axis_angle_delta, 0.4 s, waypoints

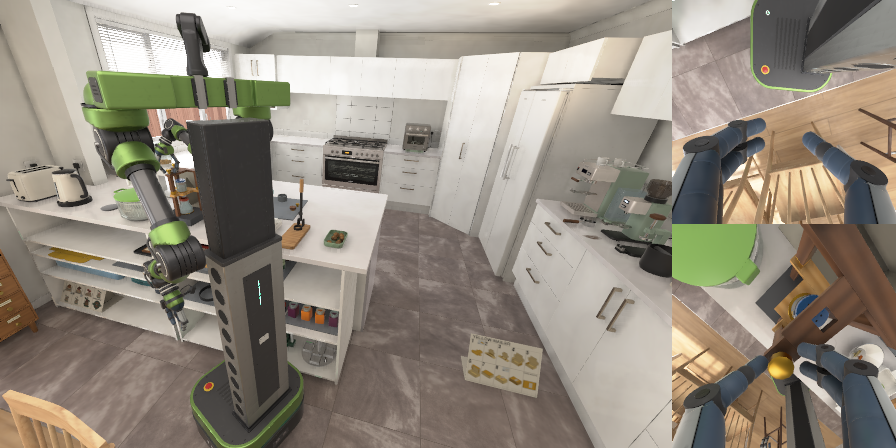R 771 -139 1224, 0 -2 -100, -24 -97 2, 32, tips 0 -26 145, 12 23 146, -12 24 147. L 37 219 840, 0 0 -100, -100 0 0, 40, tips 0 29 145, 12 -28 146, -12 -28 146. Base. Camera -902 491 1675, 55 -71 -44, -78 -62 4

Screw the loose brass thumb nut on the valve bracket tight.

right position: 0.0 0.2 0.6; rotation: 0.03 0.01 1.00 31.8; gripper: 1.6; thumb: 0.0 0.9 0.0; index: 0.0 -0.5 0.0; middle: 0.0 -0.9 0.0
left position: 0.0 0.0 0.0; rotation: -0.09 -0.99 -0.05 0.1; gripper: 4.0; thumb: 0.0 0.0 0.0; index: 0.0 0.1 0.0; middle: 0.0 0.1 0.0
base: 0.0 0.0 0.0
